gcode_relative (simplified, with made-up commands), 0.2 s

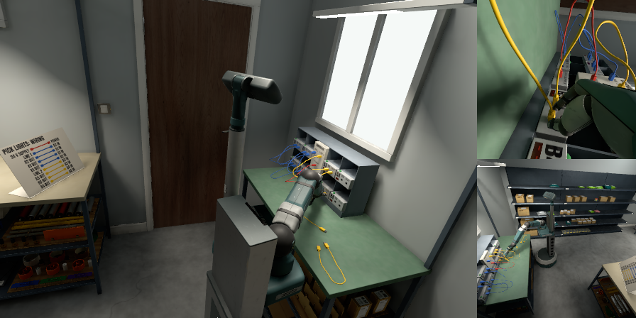R 757 445 72, 82 -7 -56, 21 96 19, 3, tips 10 32 124, 17 54 124, 7 45 63. Base. Camera -455 -565 918, 44 80 -41, 89 -44 10

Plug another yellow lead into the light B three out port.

G91 G1 X2.6 Y1.1 Z2.1 A0.0 B0.0 C0.0 S0.0
M100 (thumb) 2.9 -0.4 -0.8
